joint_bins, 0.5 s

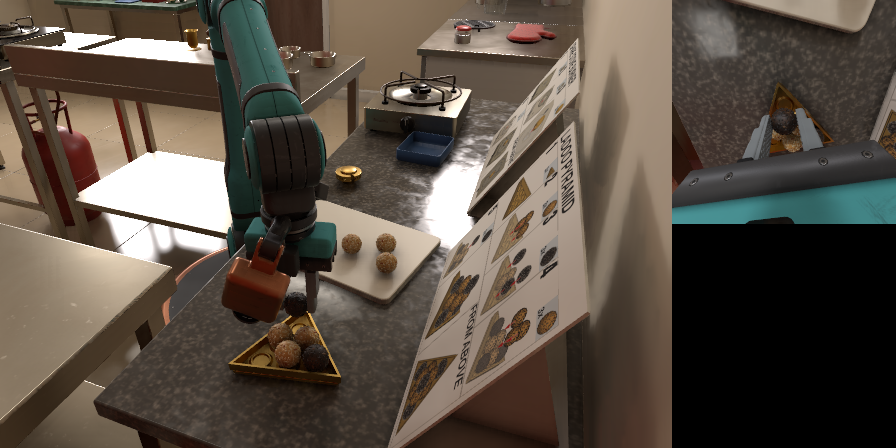R joints -2 -4 110 0 74 25, 602 16 62, 0 1 -100, 40 91 0, 34. Camera 1147 -57 528, -82 20 -53, 25 97 -2

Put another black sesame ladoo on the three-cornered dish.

128 130 133 128 121 128 70
